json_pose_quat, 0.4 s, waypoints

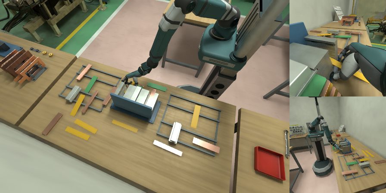R 502 465 42, -2 67 -74, 100 2 -1, 21, tips 17 22 107, 17 72 108, 7 44 74. Base. Camera 198 908 842, 19 -46 -87, -92 -38 -1
{"arm": {"position": [0.502, 0.465, 0.042], "rotation": [0.260, -0.655, -0.666, -0.246], "gripper": 0.021, "thumb": [0.017, 0.022, 0.107], "index": [0.017, 0.072, 0.108], "middle": [0.007, 0.044, 0.074]}, "base": [0.000, 0.000, 0.000]}

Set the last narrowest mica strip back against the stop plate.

{"arm": {"position": [0.502, 0.457, 0.041], "rotation": [0.259, -0.651, -0.663, -0.266], "gripper": 0.016, "thumb": [0.017, 0.025, 0.106], "index": [0.017, 0.069, 0.107], "middle": [0.007, 0.044, 0.073]}}
